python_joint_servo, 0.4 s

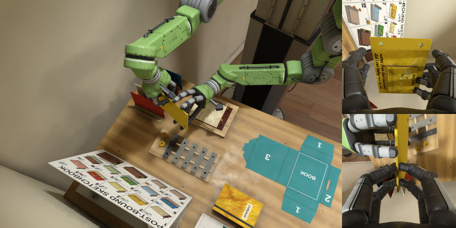R joints -8 -3 89 22 108 165 118, 496 -127 242, -18 2 -98, 98 -7 -18, 0, tips 18 -7 145, 18 6 144, -18 6 144, -18 -7 145. L joints -54 -7 -3 95 63 58 85, 498 -58 191, 99 -9 9, -9 0 100, 126, tips 18 71 146, 18 -71 147, -18 -71 147, -18 71 147. Torso joints 812. Base. Camera 779 252 1014, -28 -36 -89, -66 75 -9
right.servo_j([-0.142, -0.051, 1.556, 0.391, 1.881, 2.880, 2.064])
right.gripper.move(0.000)
right.move_thumb(0.018, -0.007, 0.145)
right.move_index(0.018, 0.006, 0.144)
right.move_middle(-0.018, 0.006, 0.144)
right.move_ring(-0.018, -0.007, 0.145)
left.servo_j([-0.946, -0.120, -0.059, 1.662, 1.098, 1.020, 1.488])
left.gripper.move(0.126)
left.move_thumb(0.018, 0.071, 0.146)
left.move_index(0.018, -0.071, 0.147)
left.move_middle(-0.018, -0.071, 0.147)
left.move_ring(-0.018, 0.071, 0.147)
torso.move(0.812)
base.move(0.000, 0.000, 0.000)

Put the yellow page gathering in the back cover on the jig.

right.servo_j([-0.142, -0.051, 1.557, 0.390, 1.881, 2.881, 2.064])
right.move_thumb(0.018, 0.021, 0.126)
right.move_index(0.018, -0.033, 0.115)
right.move_middle(-0.018, -0.032, 0.115)
right.move_ring(-0.018, 0.035, 0.107)
left.servo_j([-0.932, -0.110, -0.059, 1.653, 1.100, 1.003, 1.496])
